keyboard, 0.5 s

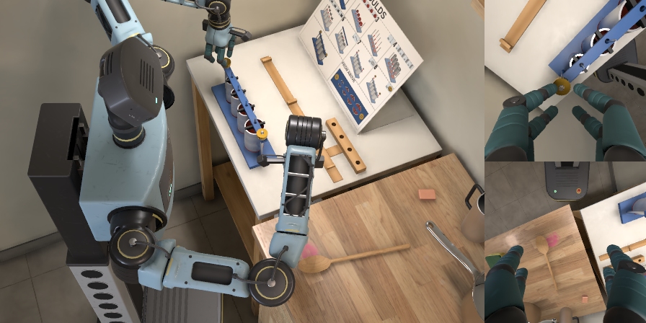R 128 1282 731, 0 100 0, -1 0 100, 112, tips 19 -66 131, 19 66 131, -19 66 131, -19 -66 131. L -56 1389 1220, 0 100 0, -39 0 -92, 21, tips 19 19 131, 19 -19 131, -19 -18 131, -19 18 131. Base. Camera 1550, 0 85 53, 100 0 0

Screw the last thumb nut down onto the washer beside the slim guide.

L> a3 q13
